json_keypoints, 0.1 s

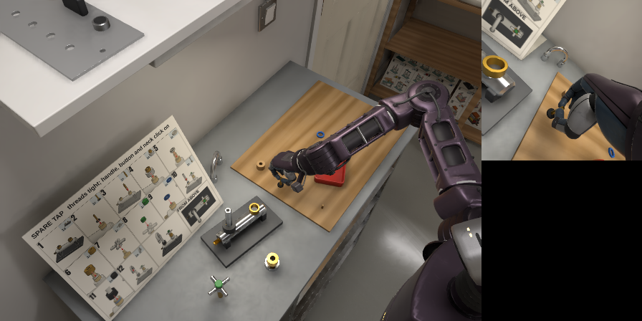R 497 -169 83, 1 -1 -100, 100 -8 1, 0, tips 14 30 90, 16 45 92, 6 36 58, -8 34 52, -17 34 47. Base. Camera 193 365 965, 39 -47 -79, -78 -63 -1
{"arm": {"points": [495.8, -168.0, 202.5, 487.5, -168.1, 82.4, 507.4, -169.6, 82.7], "thumb": [14.5, 29.7, 90.5], "index": [15.7, 44.5, 92.0], "middle": [5.6, 36.5, 58.3], "ring": [-8.0, 34.1, 52.0], "little": [-17.5, 33.8, 47.1]}, "base": [0.0, 0.0, 0.000]}

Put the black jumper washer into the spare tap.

{"arm": {"points": [498.3, -134.7, 226.4, 491.0, -136.3, 106.2, 510.9, -134.7, 106.7], "thumb": [14.8, 32.1, 89.7], "index": [15.7, 42.1, 90.8], "middle": [5.5, 36.5, 58.9], "ring": [-8.1, 34.2, 52.3], "little": [-17.2, 33.9, 47.1]}, "base": [0.0, -0.1, 0.000]}
